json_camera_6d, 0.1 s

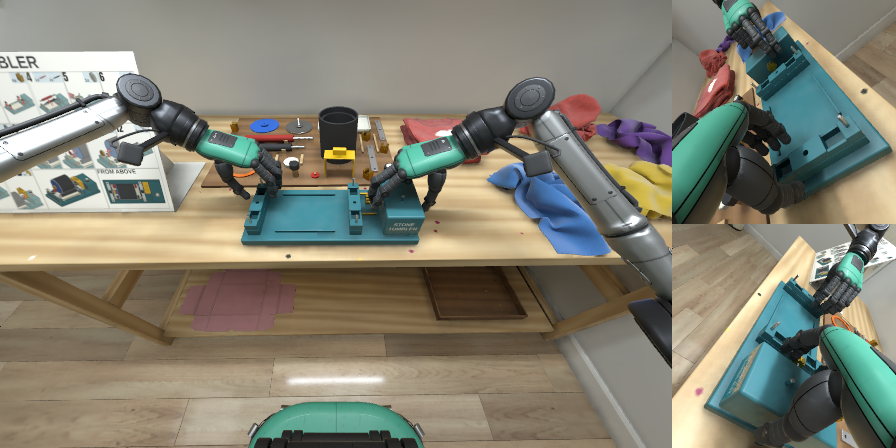R 125 -40 434, -16 62 77, -99 -9 -13, 88, tips 15 -5 124, 24 98 126, 6 97 126, -10 41 62, -22 40 56. L -161 -66 470, 16 61 78, -99 11 12, 45, tips 15 -17 124, 21 -76 126, 4 -77 125, -13 -77 122, -28 -78 110. Base. Head 0 34. Camera 372, 0 -65 -76
{"right": {"position": [0.125, -0.040, 0.434], "rotation": [0.013, 0.782, -0.623, -0.988, -0.087, -0.129], "gripper": 0.088, "thumb": [0.015, -0.005, 0.124], "index": [0.024, 0.098, 0.126], "middle": [0.006, 0.097, 0.126], "ring": [-0.010, 0.041, 0.062], "little": [-0.022, 0.040, 0.056]}, "left": {"position": [-0.161, -0.066, 0.470], "rotation": [0.009, 0.786, -0.618, -0.986, 0.109, 0.124], "gripper": 0.045, "thumb": [0.015, -0.017, 0.124], "index": [0.021, -0.076, 0.126], "middle": [0.004, -0.077, 0.125], "ring": [-0.013, -0.077, 0.122], "little": [-0.028, -0.078, 0.110]}, "base": [0.000, 0.000, 0.000], "head": [0.001, 0.600]}

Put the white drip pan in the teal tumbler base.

{"right": {"position": [0.130, -0.064, 0.406], "rotation": [-0.031, 0.787, -0.617, -0.986, -0.124, -0.109], "gripper": 0.086, "thumb": [0.015, -0.004, 0.125], "index": [0.024, 0.097, 0.126], "middle": [0.006, 0.097, 0.126], "ring": [-0.010, 0.040, 0.066], "little": [-0.021, 0.039, 0.059]}, "left": {"position": [-0.160, -0.091, 0.445], "rotation": [0.053, 0.785, -0.618, -0.985, 0.142, 0.096], "gripper": 0.045, "thumb": [0.014, -0.017, 0.123], "index": [0.021, -0.077, 0.126], "middle": [0.004, -0.077, 0.126], "ring": [-0.013, -0.077, 0.122], "little": [-0.027, -0.079, 0.110]}, "base": [0.000, 0.000, 0.000], "head": [0.001, 0.600]}
